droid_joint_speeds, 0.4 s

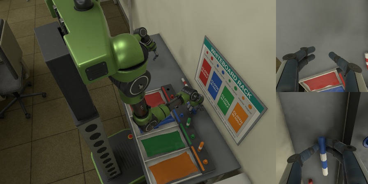R joints -11 4 82 -16 -48 -155, 545 -156 23, 0 -1 -100, -99 13 0, 14, tips 0 -15 145, 12 16 146, -12 16 146. L joints 25 1 104 36 -87 118, 487 339 137, 0 0 -100, 76 -65 0, 35, tips 0 27 146, 12 -26 147, -12 -25 146. Torso joints 707. Base. Camera -95 -694 1227, 25 57 -78, 88 -46 -6

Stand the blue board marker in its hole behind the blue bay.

[-0.13, -0.10, 0.32, -0.21, -0.16, 0.00, 1.00, 0.000, 0.000, 0.000, 0.000, 0.000, 0.000, 0.000, 0.000, 0.000, 0.00, 0.00, 0.00, 0.00, 0.00, 0.00, 0.72, 0.000, 0.000, 0.000, 0.000, 0.000, 0.000, 0.000, 0.000, 0.000, 0.000, 0.000, 0.000, 0.000]
